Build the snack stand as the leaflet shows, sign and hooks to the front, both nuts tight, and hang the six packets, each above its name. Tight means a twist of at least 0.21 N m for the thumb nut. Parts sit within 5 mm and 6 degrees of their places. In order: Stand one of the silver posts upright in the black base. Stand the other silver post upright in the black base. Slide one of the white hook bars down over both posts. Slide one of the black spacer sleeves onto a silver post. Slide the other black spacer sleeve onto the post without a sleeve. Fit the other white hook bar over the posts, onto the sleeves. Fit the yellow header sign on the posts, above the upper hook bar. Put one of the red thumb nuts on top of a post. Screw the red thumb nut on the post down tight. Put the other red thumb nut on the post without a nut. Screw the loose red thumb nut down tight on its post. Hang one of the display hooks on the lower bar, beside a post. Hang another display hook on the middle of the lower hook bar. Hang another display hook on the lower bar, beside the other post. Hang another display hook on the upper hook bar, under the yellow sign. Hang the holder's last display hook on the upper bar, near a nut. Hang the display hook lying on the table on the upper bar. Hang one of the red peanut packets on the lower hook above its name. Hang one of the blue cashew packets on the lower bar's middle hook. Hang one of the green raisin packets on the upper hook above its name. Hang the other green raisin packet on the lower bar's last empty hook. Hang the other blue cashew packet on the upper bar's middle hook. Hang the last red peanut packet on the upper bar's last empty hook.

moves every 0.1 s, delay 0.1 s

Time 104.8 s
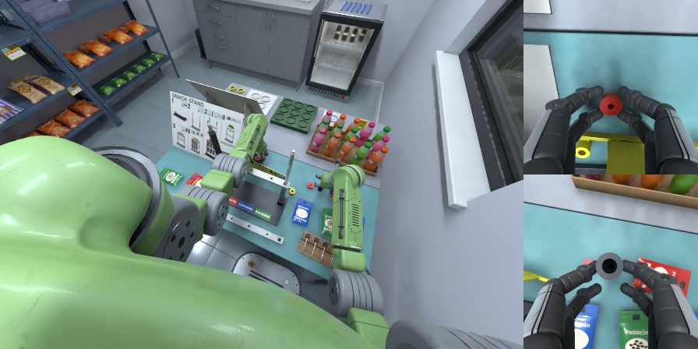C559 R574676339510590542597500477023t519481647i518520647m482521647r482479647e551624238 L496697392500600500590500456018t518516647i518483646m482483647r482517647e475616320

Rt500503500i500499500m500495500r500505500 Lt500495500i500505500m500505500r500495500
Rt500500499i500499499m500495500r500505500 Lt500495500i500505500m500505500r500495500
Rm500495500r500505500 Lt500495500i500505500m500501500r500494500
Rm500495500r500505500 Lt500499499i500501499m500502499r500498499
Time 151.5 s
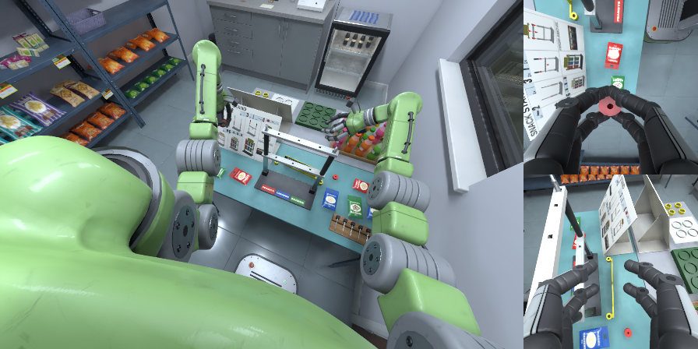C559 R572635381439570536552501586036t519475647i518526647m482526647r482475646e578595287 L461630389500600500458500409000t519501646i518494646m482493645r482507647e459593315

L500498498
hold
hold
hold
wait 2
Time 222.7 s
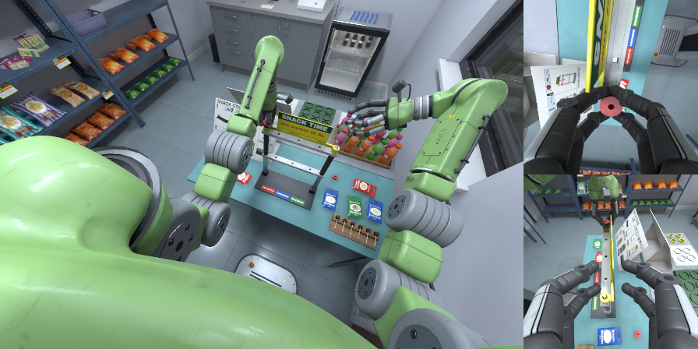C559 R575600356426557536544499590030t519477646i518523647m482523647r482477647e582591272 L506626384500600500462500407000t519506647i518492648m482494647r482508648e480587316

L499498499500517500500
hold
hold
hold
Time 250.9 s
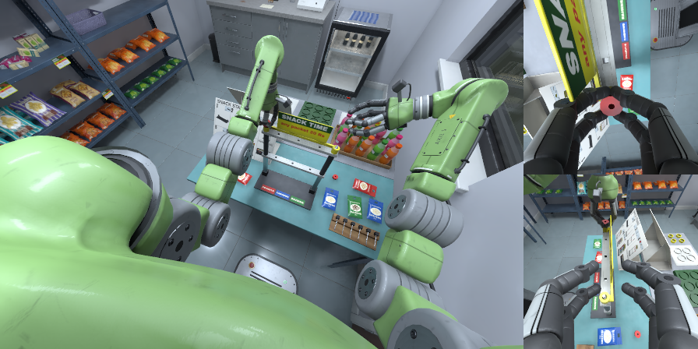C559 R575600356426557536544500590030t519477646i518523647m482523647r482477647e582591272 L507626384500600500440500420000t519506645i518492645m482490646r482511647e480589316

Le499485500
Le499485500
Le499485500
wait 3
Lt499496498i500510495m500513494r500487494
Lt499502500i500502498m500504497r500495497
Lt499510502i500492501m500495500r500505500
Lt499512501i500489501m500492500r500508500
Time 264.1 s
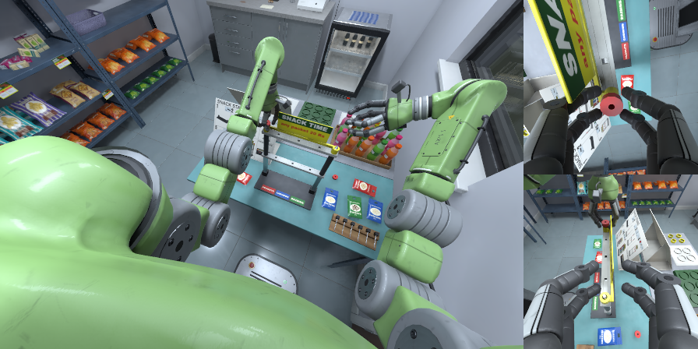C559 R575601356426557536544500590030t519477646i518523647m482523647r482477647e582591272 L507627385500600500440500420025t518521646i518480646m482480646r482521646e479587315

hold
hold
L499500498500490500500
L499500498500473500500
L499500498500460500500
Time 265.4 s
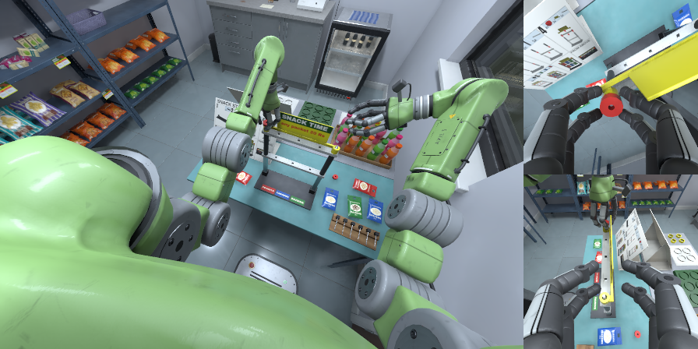C559 R575600356426557536544499590030t519477646i518523647m482523647r482477647e582591272 L507626384500600500558500419023t518520646i518481646m482481646r482519647e479584315

L500499499
hold
hold
Lt500496500i500504500m500504500r500495500
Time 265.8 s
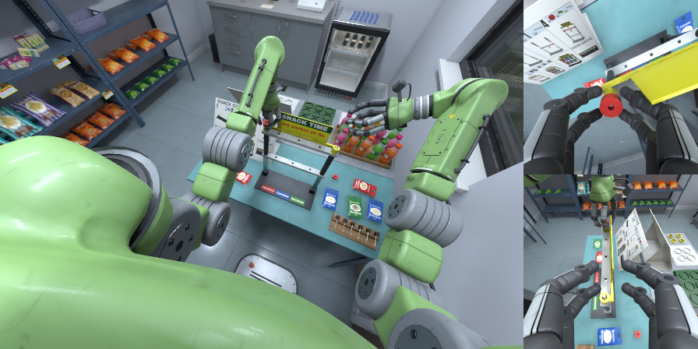C559 R575600356426557536544500590030t519477646i518523647m482523647r482477647e582591272 L507626384500600500561499421023t518520646i518481646m482481646r482519647e479584315

hold
Lt500496500i500504500m500504500r500495500
Lt500496500i500504500m500504500r500495500
Lt500496500i500504500m500504500r500495500
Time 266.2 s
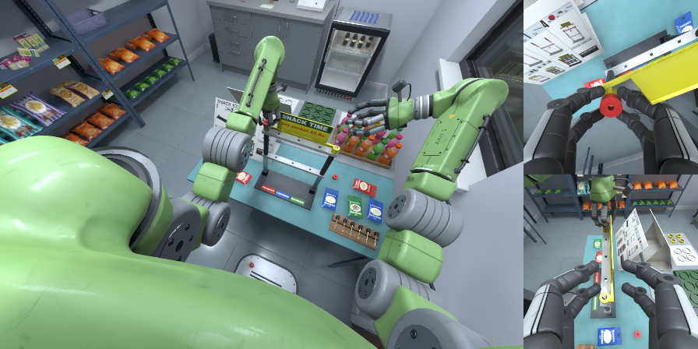C559 R575600356426557536544500590030t519477646i518523647m482523647r482477647e582591272 L507626384500600500561500421014t518515646i518485646m482485646r482515647e479584315

Lt500496500i500504500m500504500r500495500
Lt500496500i500504500m500502500r500499500
Lt500501500i500504500m500499500
Lt500498499i500504499m500505498r500494498
Lt500494497i500508496m500511496r500488495
L499499498501506500500t500492497i500509496m500512496r500487495
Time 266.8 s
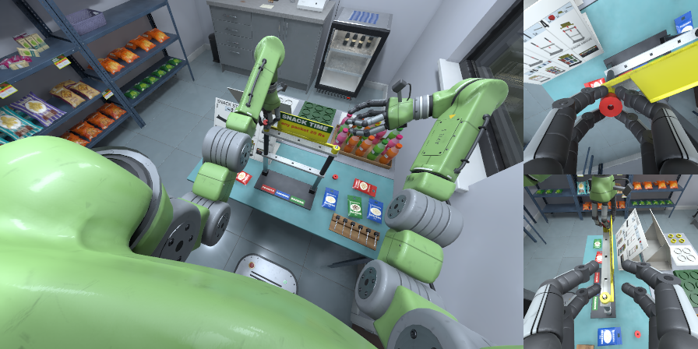C559 R575600356426557536544500590030t519477646i518523647m482523647r482477647e582591272 L507626384500600500561500421008t519513647i518489647m482487647r482512647e479584315

L499499498501518500500
L500499498500527500500i500509496
L500499498500529500500r500488495
L499499499500529500500m500510496
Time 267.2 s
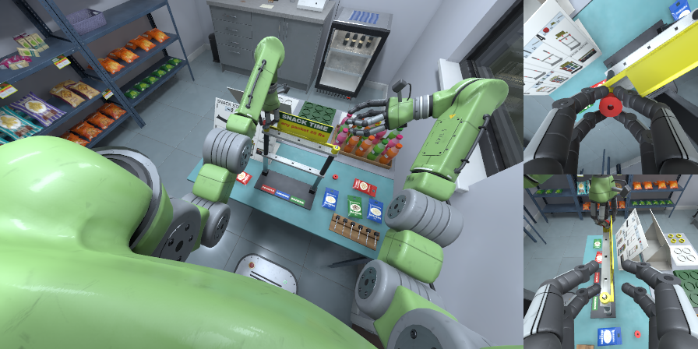C559 R575600356426557536544500590030t519477646i518523647m482523647r482477647e582591272 L507627384500600500542500409005t519510646i518490646m482489646r482510647e479585315

L499499499500530500500i500510496
L499499499500530500500
L500500498500529500500t499494497i500510495m500511495r500487494e501501502
L500500498500530500500t499493497i500511495e501499502
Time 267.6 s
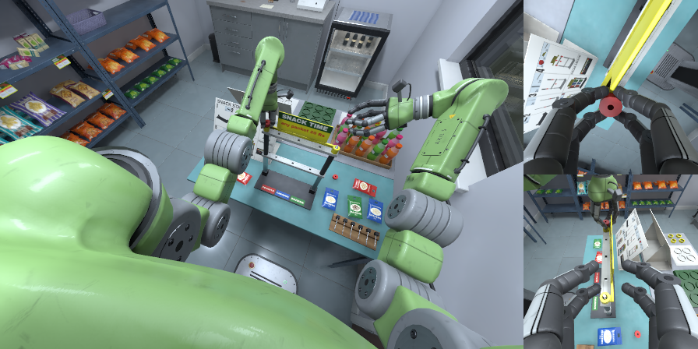C559 R575600356426557536544500590030t519477646i518523647m482523647r482477647e582591272 L507627384500600500500500400005t519510646i518490646m482489646r482510647e479587315

L499499498500530500500e501499502
L499499499500530500500m500511495e501499503
L499499499500529500500m500512495r500486494
L499499499500523500500i500511495
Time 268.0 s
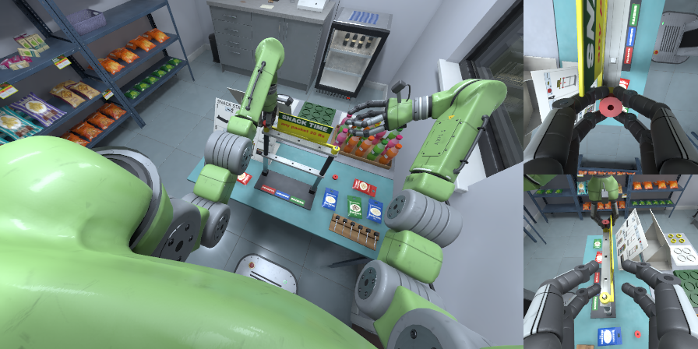C559 R575601356426557536544500590030t519477646i518523647m482523647r482477647e582591272 L507627384500600500458500409004t519510646i518490646m482489646r482510646e479587315

Lt500493497
L500499499500503500500i500512495
Lt500492497m500513495r500485494
Lm500513494r500485493
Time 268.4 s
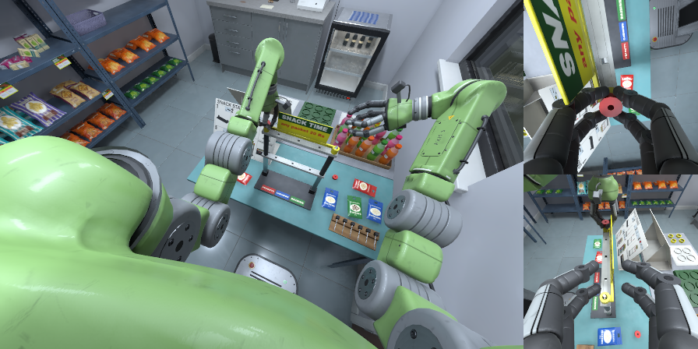C559 R575601356426557536544500590030t519477646i518523647m482523647r482477647e582591272 L507627384500600500440500420004t519510646i518490646m482489646r482510646e480588316

L499499498
Lt499499499i500505497m500507497r500492496
Lt499507501i500496500m500498500r500502499
Lt499511502i500490501m500492501r500508500
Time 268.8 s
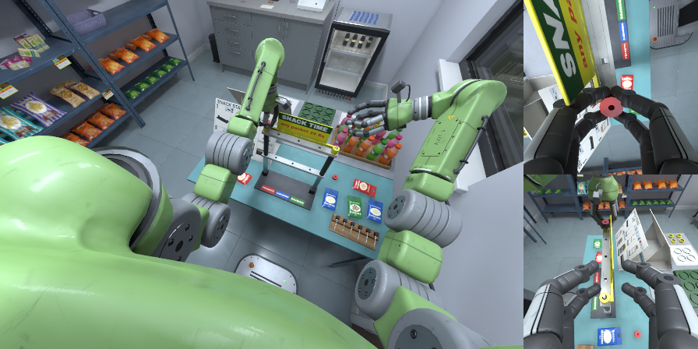C559 R575601356426557536544500590030t519477646i518523647m482523647r482477647e582591272 L507627384500600500440500420000t520507645i518491645m482489646r482510646e480588315

Lt499511502i500489502m500491501r500509501
Lt499510502r500508501
Lt499508501i500497500m500497500
hold
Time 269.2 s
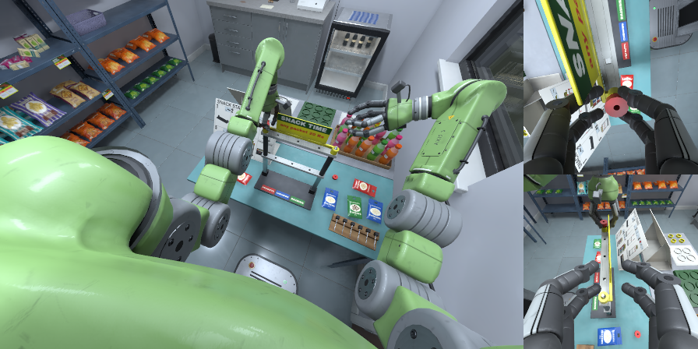C559 R575601356426557536544500590030t519477646i518523647m482523647r482477647e582591272 L507627384500600500440500420021t519518646i518481647m482481647r482520647e479588315

L499499499500496500500t500499500r500499500
L499499499500480500500
L500499499500464500500t500497499r500498499
L500499498500457500500
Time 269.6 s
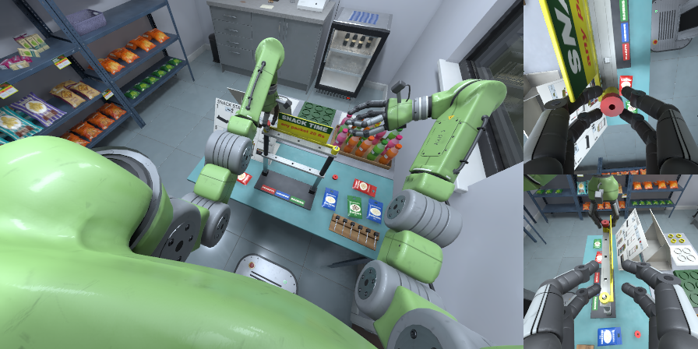C559 R575601356426557536544500590030t519477646i518523647m482523647r482477647e582591272 L507627384500600500450500414024t518521647i518481646m482481647r482520647e479587315

L500498498501456500500t500499500e500495500
L499499498501456500500e500500501
L499500499500455500500e500500502
L499499499500455499500e501500503
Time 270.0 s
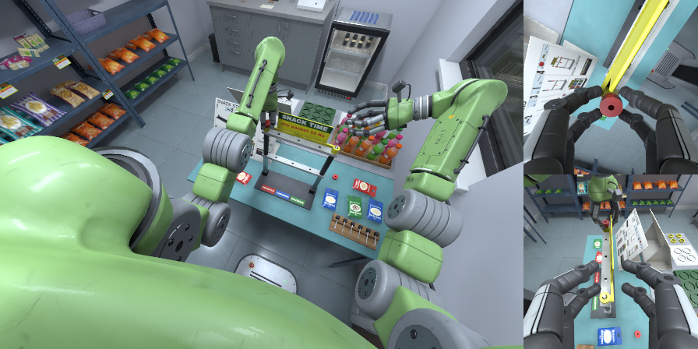C559 R575600356426557536544500590030t519477646i518523647m482523647r482477647e582591272 L507627384500600500511500401022t518519647i518481646m482481647r482519646e479584314

L499499499500460500500e501500502
L499500499500476500500
L500499499500491500500
hold
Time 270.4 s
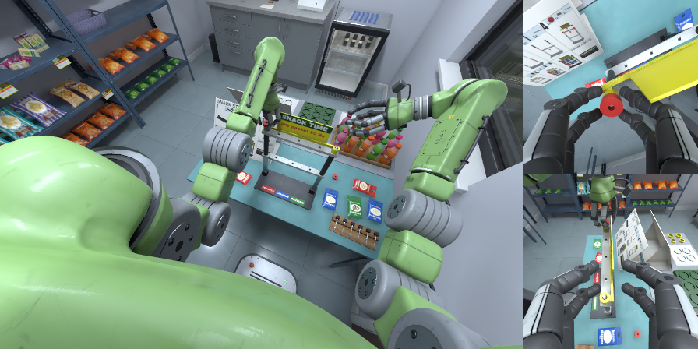C559 R575601356426557536544499590030t519477646i518523647m482523647r482477647e582591272 L507627384500600500560500420022t518519647i518481646m482481647r482519646e479584315

hold
L499499498t500496500i500502500m500503500r500498500
Lt500495500i500504500m500505500r500496500
Lt500495500
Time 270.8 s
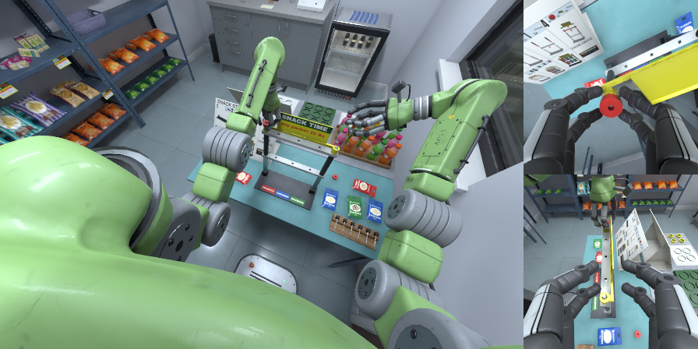C559 R575601356426557536544500590030t519477646i518523647m482523647r482477647e582591272 L507627384500600500562500421019t518517647i518482646m482482647r482518646e479584315

Lt500495500i500504500m500505500r500496500
Lt500495500i500504500m500505500r500496500
Lt500495500i500504500m500505500r500496500
Li500504500m500505500r500496500
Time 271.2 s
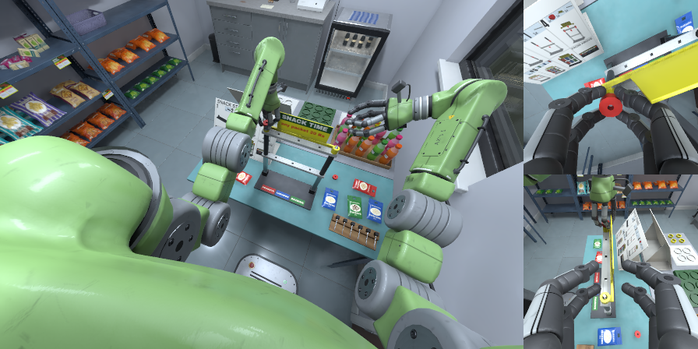C559 R575601356426557536544500590030t519477646i518523647m482523647r482477647e582591272 L507627384500600500562500421009t518511647i518486646m482487647r482514646e479584315

Lt500499499i500501500m500502499r500499500
Lt500495498i500506498m500507497r500494498
Lt500491496i500511495m500512494r500488495
Lt500489495i500514494m500516493r500485493
hold
L500499499501503500500
L500498498501513500500r500486494
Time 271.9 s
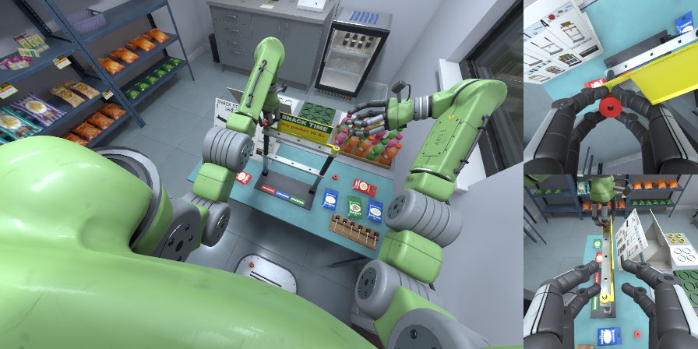C559 R575601356426557536544500590030t519477646i518523647m482523647r482477647e582591272 L507627384500600500561500421002t519508646i518490646m482490646r482512646e479584315

L499499498500524500500m500514494
L499499498500529500500i500510495
L499498498500530500500t499492496i500511495m500512494
L499498498500530500500
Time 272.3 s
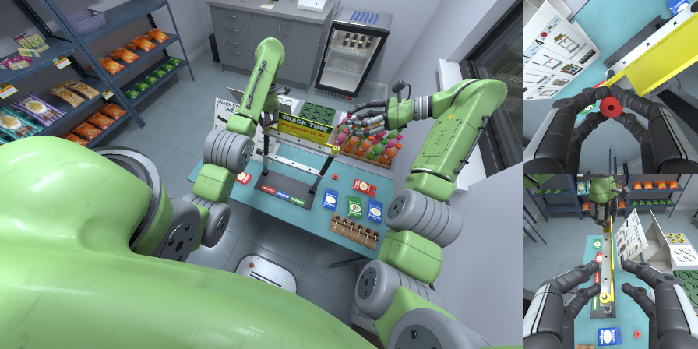C559 R575601356426557536544500590030t519477646i518523647m482523647r482477647e582591272 L507627384500600500536500407000t520506645i518491645m482493645r482509645e479585315

L499499498500530500500
L499498498500529500500
Re501500502 L499498498500529500500e501499503
L500498498500530500500e501498503
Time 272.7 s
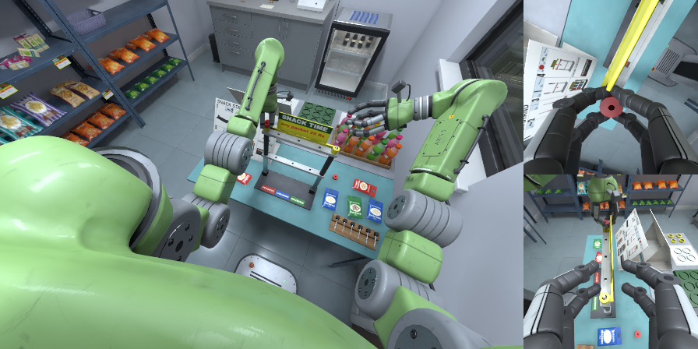C559 R575601356426557536544500590030t519477646i518523647m482523647r482477647e582591272 L506627384500600500493500400000t520506645i518492645m482494645r482509645e479587315

L500499498500530500500e501500503
L500499498500530500500e501500503
L500499499500527500500
L499499499500516500500
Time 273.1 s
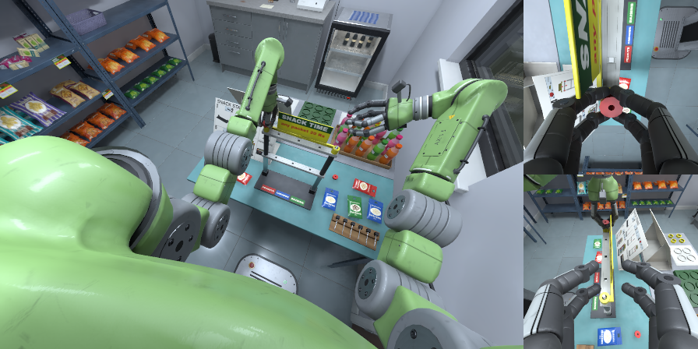C559 R575601356426557536543500590030t519477646i518523647m482523647r482477647e582591272 L507627384500600500452500413000t520506645i518492645m482494645r482509645e479587315

L499499498500506500500
hold
hold
Lt499493497m500511495
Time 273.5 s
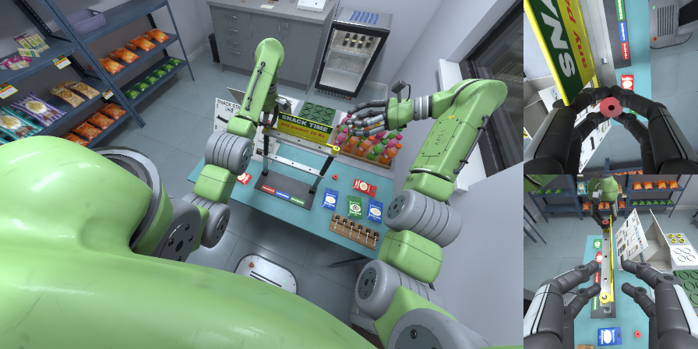C559 R575601356426557536544500590030t519477646i518523647m482523647r482477647e582592272 L507627384500600500439500421000t520506645i518492645m482494645r482509645e479588315

Lt499498499i500505498m500505498r500494498
Lt499507500i500496500m500494500r500504500
Lt499513502i500490502m500488502r500509502
Lt499513502i500489502m500487502r500510502
Lt499509502i500490502m500489502r500510502
Lt499503500r500504500
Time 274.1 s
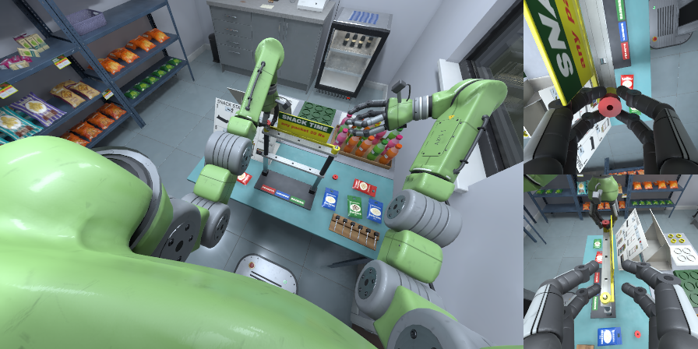C559 R575601356426557536544500590030t519477646i518523647m482523647r482477647e582592272 L507627384500600500439500421017t519517647i518484646m482484646r482516646e479588315

Lt499500500i500499500m500499500r500501500
L500499499500496500500i500501500r500499500
L499499499500480500500m500502500r500499500
L499498499500464500500
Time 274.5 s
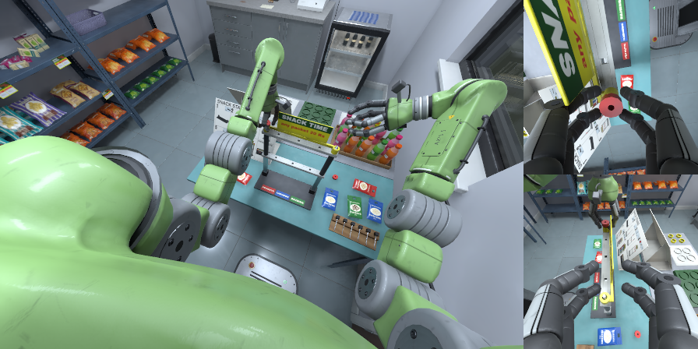C559 R575601356426557536544500590030t519477646i518523647m482523647r482477647e582592272 L507627384500600500441500419024t518520647i518480647m482479647r482520647e479587315

L499499499500456500500
L499499499500455500500e500496501
L499499499501455500500e500500501
L499500499501455500500e501501502
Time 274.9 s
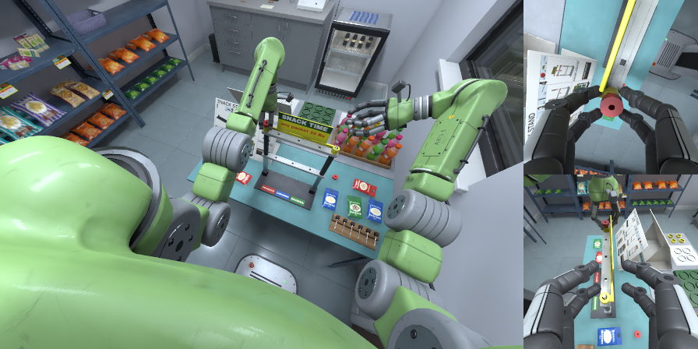C559 R575600356426557536544499590030t519477646i518523647m482523647r482477647e582591272 L507627384500600499495499400023t518519647i518481647m482481647r482519647e479584315

L500499498500455500500e501500502
L500500498500460500500e501501502
L500498498500475500500e501500502
L499499498e501500502
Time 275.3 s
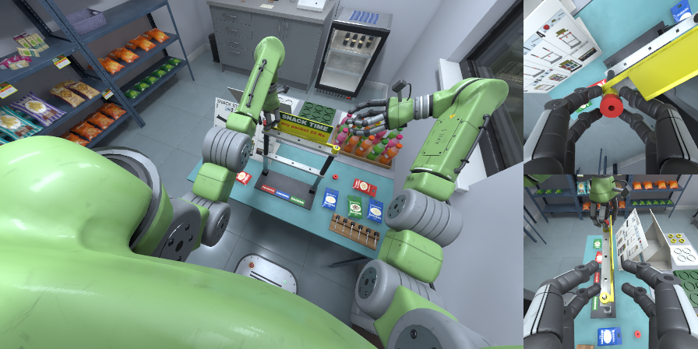C559 R575600356426557536544500590030t519477646i518523647m482523647r482477647e582591272 L507627384500600500555500417023t518519647i518481647m482481647r482519647e479584315

hold
hold
Lt500496500i500504500m500505500r500496500
Lt500494500i500506500m500506500r500495500
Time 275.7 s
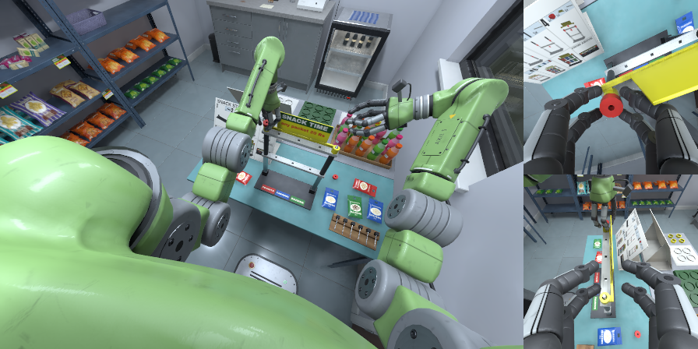C559 R575600356426557536544500590030t519477646i518523647m482523647r482477647e582591272 L507627384500600500562500421022t518519647i518481647m482481647r482519647e479584315

Lt500494500m500506500r500495500
Lt500494500i500506500m500506500r500494500
Lt500497500i500506500m500506500r500494500
Lt500500499i500506500m500501499r500494500
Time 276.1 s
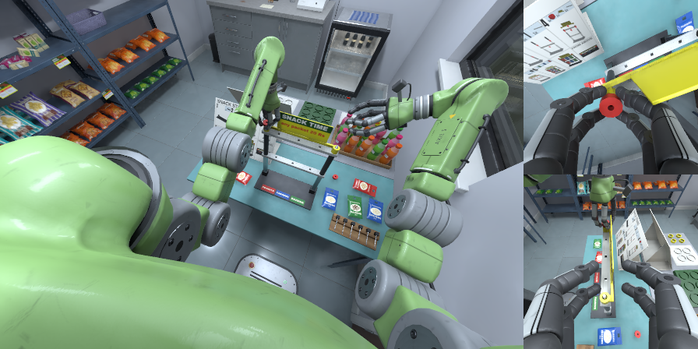C559 R575600356426557536544500590030t519477646i518523647m482523647r482477647e582591272 L507627384500600500562500421009t518513647i518487647m482487648r482513647e479584315

Li500506499r500499499
Lt500494498i500505498m500508497r500494498
L500499499500503500500t500489497i500509495m500514495r500489495
L500499499500513500500t500486495i500514493m500518493r500483492
L499499499500524500500t500491497i500510495m500513495r500488495
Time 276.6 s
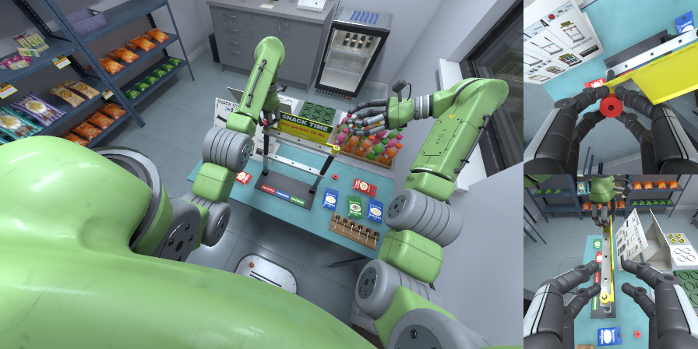C559 R575600356426557536544500590030t519477646i518523647m482523647r482477647e582591272 L507627384500600500560500420005t518512647i518491647m482488647r482511647e479584315

L499499498501529499500
L499499498501530499500
L499499498500530500500i500509496m500512495
L500499499500530500500
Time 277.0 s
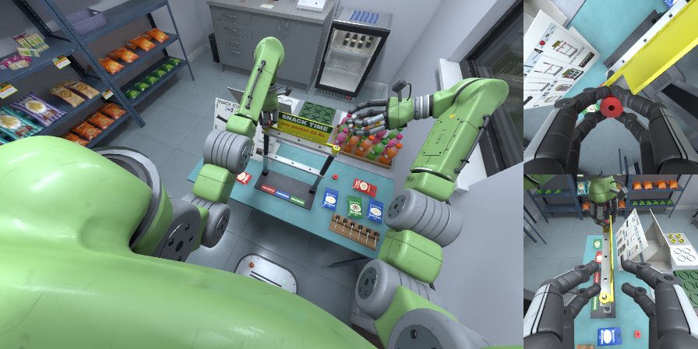C559 R575600356426557536544500590030t519477646i518523647m482523647r482477647e582591272 L506627384500600500526500403000t519508646i518492646m482490647r482511647e479586315

L500499499500530500500
L500499499500530500500t499494497i500510495m500513494r500488494e501500503
L499499499500530500500m500514494r500487494e501498502
L499499499500529500500i500511495e500498502
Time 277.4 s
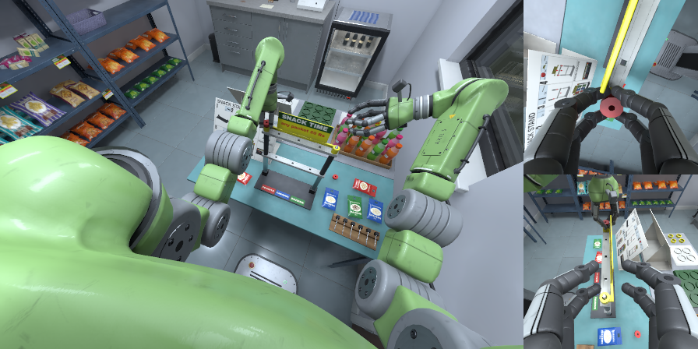C559 R575600356426557536544500590030t519477646i518523647m482523647r482477647e582591272 L507627384500600500482500402000t519508646i518492646m482490647r482511647e479587315

L499499498500529500500e500500502
L499499498500527500500t499494497m500514494r500486494
L499499498500517499500i500511495
Lm500515494
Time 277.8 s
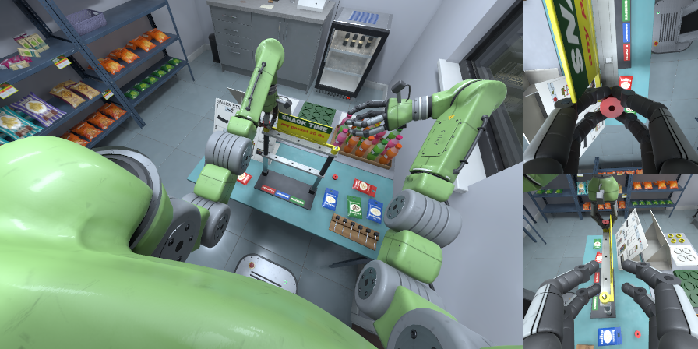C559 R575601356426557536544500590030t519477646i518523647m482523647r482477647e582592272 L507628385500600500444500417000t519507645i518492646m482490646r482511646e479588315

Li500512495r500485494
Lt499493497
Lt499494497
Lt499498499i500505497m500508496r500491496
Lt499507501i500495500m500498499r500501499
Lt499511501i500489501m500491500r500507500
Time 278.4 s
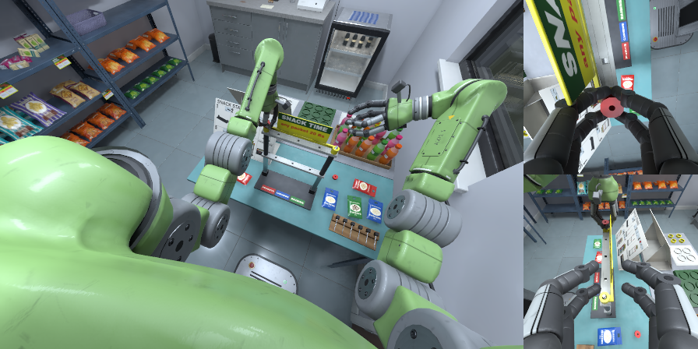C559 R575601356426557536544500590030t519477646i518523647m482523647r482477647e582592272 L507628385501600500440500420000t519507645i518492646m482490647r482511647e479588315

Lt499512501i500488501m500491500r500508500
Lt499510501m500492500r500507500
Lt499507501i500497500m500497500r500505500
Lt499505501
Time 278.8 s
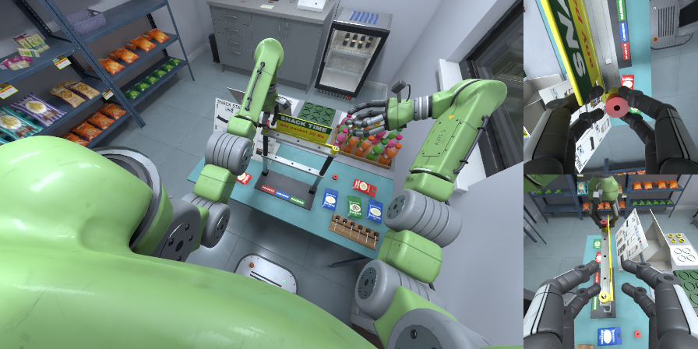C559 R575601356426557536544500590030t519477646i518523647m482523647r482477647e582592272 L507628385501600500440500420021t519518646i518481647m482482646r482519647e479588315

L500499499500496500500t500501500r500501500
L500499499500480500500t500498500r500498500
L500499498500464500500t500497500
L499499498500457500500
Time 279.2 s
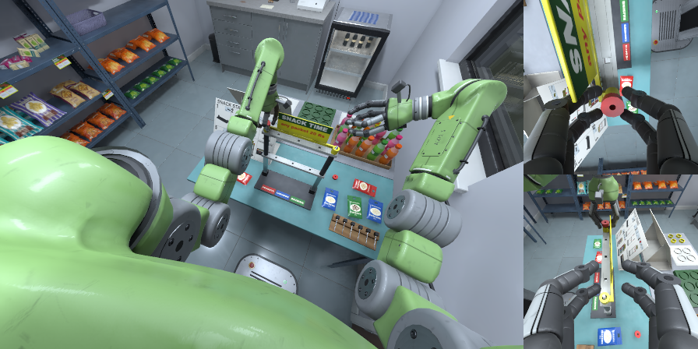C559 R575601356426557536544500590030t519477646i518523647m482523647r482477647e582592272 L507627385500600500449500414025t518522647i518481647m482481646r482521647e479587315

L500499499500456500500e501495502
L500499499500455500500e501499503
L499500499500455500500e501501502
L499499499500455500500e501500502
